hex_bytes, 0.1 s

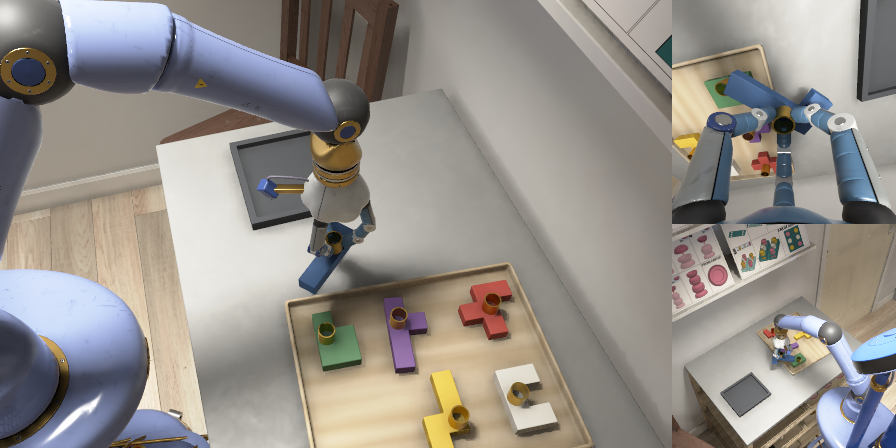R 5 735 537, -1 100 0, 49 0 87, 19, tips 0 -19 145, 15 8 144, -14 8 144. Base. Camera 864, 1 79 61, 100 -1 0

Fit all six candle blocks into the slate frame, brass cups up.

89389281B80C7EF8D7F7A800800800800800800800800800800800800
